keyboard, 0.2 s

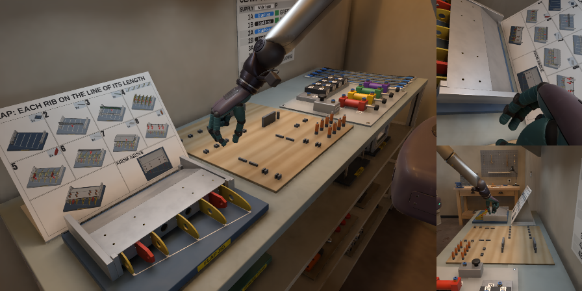R 6 331 679, 0 100 0, -98 0 -21, 18, tips 15 30 124, 24 63 125, 6 64 125, -10 40 66, -21 39 59. Base. Camera 444, -3 46 89, 100 7 0

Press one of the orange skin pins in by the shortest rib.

> d35 r2 w24 e7 x1
